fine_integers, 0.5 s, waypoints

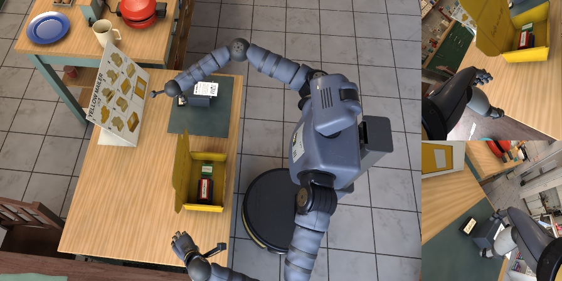R 624 -305 973, -25 -5 -97, 24 -97 -1, 77, tips 15 1 125, 24 93 126, 7 93 125, -10 41 65, -22 39 60. L 484 394 1001, 0 0 -100, -67 74 0, 80, tips 15 1 125, 21 -94 125, 4 -94 126, -13 -95 122, -27 -96 107. Base. Camera 353 550 2304, 8 -42 -90, -99 -12 -3
62355,-30532,97294,30751,3726,-4016,7722,1477,67,12454,2396,9287,12554,656,9291,12530,-994,4070,6542,-2155,3932,5951,48441,39421,100144,-11326,29302,10,8002,1476,111,12452,2110,-9381,12541,410,-9400,12556,-1261,-9466,12168,-2737,-9575,10655,0,0,0

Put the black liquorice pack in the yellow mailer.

65023,-31612,90807,30695,3142,-3983,7714,1482,77,12456,2391,9230,12552,653,9304,12531,-996,4073,6512,-2088,3931,5883,48414,39411,100185,-11327,29312,9,8006,1482,101,12455,2105,-9334,12541,415,-9419,12556,-1259,-9485,12166,-2727,-9589,10658,16,-1,2
